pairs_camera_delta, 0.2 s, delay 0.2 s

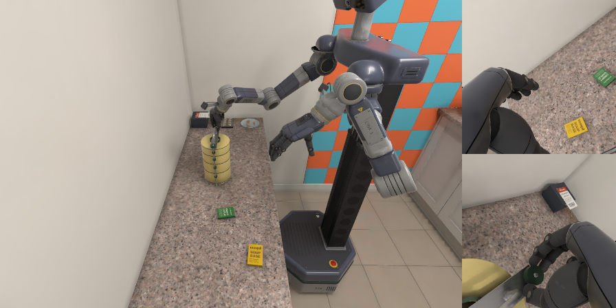R -74 -140 1252, 3 81 58, -46 -51 73, 22, tips 15 27 124, 24 65 125, 7 64 125, -10 40 66, -22 39 60. L 186 -3 744, 3 81 59, 100 -1 -4, 96, tips 15 12 123, 21 -106 124, 4 -106 125, -13 -107 122, -28 -104 102. Base. Camera 872, -3 -81 -58

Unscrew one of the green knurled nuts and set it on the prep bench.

R: position x=+0 y=+0 z=+0 rotation rx=-0.1 ry=-5.2 rz=-3.8 grip=-16 thumb thumb_x=+1 thumb_y=+7 thumb_z=-1 index index_x=+0 index_y=-2 index_z=+0 middle middle_x=+0 middle_y=-4 middle_z=-1 ring ring_x=+0 ring_y=+0 ring_z=+0 little little_x=+0 little_y=+0 little_z=-1 | L: position x=+0 y=+0 z=+0 | base forward=+0 left=+0 turn_left=+0.0
